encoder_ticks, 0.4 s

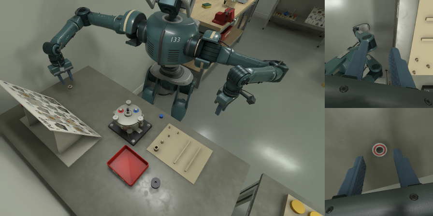R joints 67 89 -76 100 -92 81 117, 371 -503 67, 1 0 -100, 96 -29 1, 42. L joints 119 99 -101 136 -80 105 -76, 262 375 181, -1 0 -100, 91 -41 -1, 32. Torso joints 410. Base. Camera 834 307 777, -59 -23 -77, -43 90 6
2807,3061,1189,3183,1001,2971,3385,42,3401,3179,895,3593,1136,3248,1181,32,410,0,0,2048

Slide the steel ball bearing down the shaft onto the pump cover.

2772,3056,1166,3159,994,2913,3384,42,3401,3180,895,3593,1135,3248,1181,32,411,0,0,2048
